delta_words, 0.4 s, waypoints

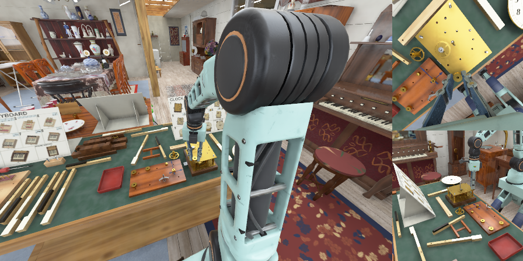R -6 477 450, 0 100 1, 99 0 -14, 25. Base. Camera 603, 0 58 81, 100 0 0

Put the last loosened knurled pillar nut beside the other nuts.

R left 6 up 38 near 3 cw 6 close 25 B500500500
